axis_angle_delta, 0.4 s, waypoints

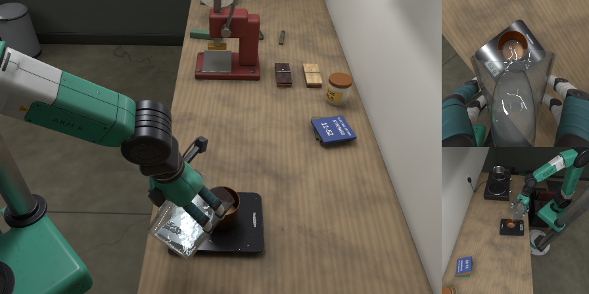R 246 381 168, -1 28 -96, 99 16 3, 104, tips 18 -62 148, 18 58 147, -18 56 147, -18 -59 147. Camera 636 90 799, -52 50 -69, 69 73 0

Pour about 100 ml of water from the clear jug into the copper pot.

position: 0.0 0.0 0.1; rotation: -1.00 0.00 0.06 0.1; gripper: 9.0; thumb: 0.0 3.0 0.0; index: -0.1 -4.9 -0.6; middle: 0.0 -4.6 -0.6; ring: 0.0 4.8 -0.5
